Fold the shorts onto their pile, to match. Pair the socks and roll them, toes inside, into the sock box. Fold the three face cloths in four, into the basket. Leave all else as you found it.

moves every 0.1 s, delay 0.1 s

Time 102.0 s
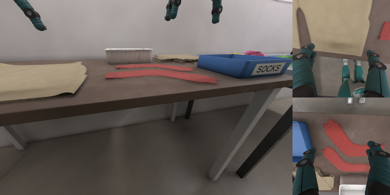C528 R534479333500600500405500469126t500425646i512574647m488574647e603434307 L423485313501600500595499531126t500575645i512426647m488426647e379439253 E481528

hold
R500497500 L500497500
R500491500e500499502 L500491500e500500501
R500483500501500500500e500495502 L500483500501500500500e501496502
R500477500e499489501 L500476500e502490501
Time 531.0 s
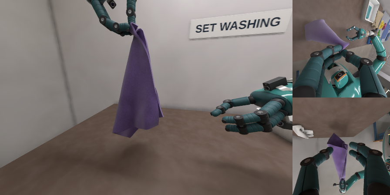C515 R551526307413547512486500401040t500471646i512528647m488528647e621468233 L491470317561579489578439486000t500507644i512493645m488494645e396428277 E515515

hold
hold
hold
hold
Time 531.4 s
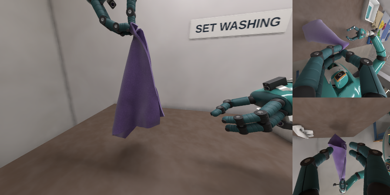C515 R551526307413547512486500401040t500471646i512528647m488528647e621468233 L491470317561579489578439486000t500507644i512493645m488494645e396428277 E515515

hold
hold
hold
hold
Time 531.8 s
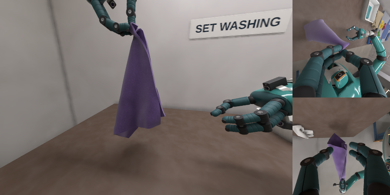C515 R551526307413547512486500401040t500471646i512528647m488528647e621468233 L491470317561579489578439486000t500507644i512493645m488494645e396428277 E515515

hold
hold
hold
hold
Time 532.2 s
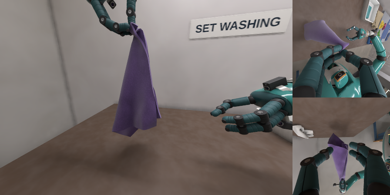C515 R551526307413547512486500401040t500471646i512528647m488528647e621468233 L491470317561579489578439486000t500507644i512493645m488494645e396428277 E515515

hold
hold
hold
hold
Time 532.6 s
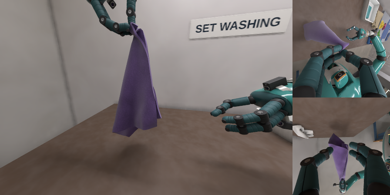C515 R551526307413547512486500401040t500471646i512528647m488528647e621468233 L491470317561579489578439486000t500507644i512493645m488494645e396428277 E515515

hold
hold
hold
hold
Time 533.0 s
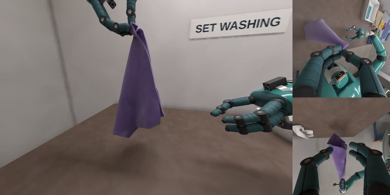C515 R551526307413547512486500401040t500471646i512528647m488528647e621468233 L491470317561579489578439486000t500507644i512493645m488494645e396428277 E515515

hold
hold
hold
hold
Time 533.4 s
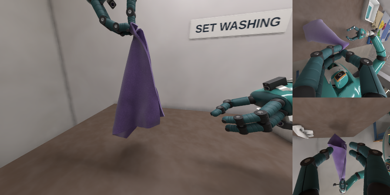C515 R551526307413547512486500401040t500471646i512528647m488528647e621468233 L491470317561579489578439486000t500507644i512493645m488494645e396428277 E515515

hold
hold
hold
hold
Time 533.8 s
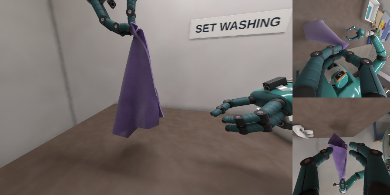C515 R551526307413547512486500401040t500471646i512528647m488528647e621468233 L491470317561579489578439486000t500507644i512493645m488494645e396428277 E515515

hold
hold
hold
hold
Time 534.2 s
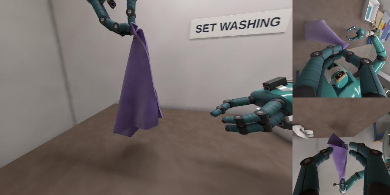C515 R551526307413547512486500401040t500471646i512528647m488528647e621468233 L491470317561579489578439486000t500507644i512493645m488494645e396428277 E515515

hold
hold
hold
hold
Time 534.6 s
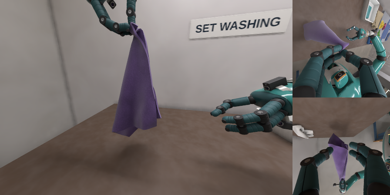C515 R551526307413547512486500401040t500471646i512528647m488528647e621468233 L491470317561579489578439486000t500507644i512493645m488494645e396428277 E515515

hold
hold
hold
hold
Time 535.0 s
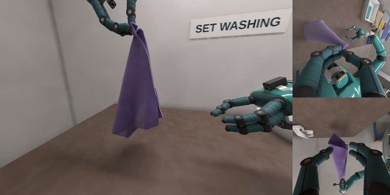C515 R551526307413547512486500401040t500471646i512528647m488528647e621468233 L491470317561579489578439486000t500507644i512493645m488494645e396428277 E515515

hold
hold
hold
hold
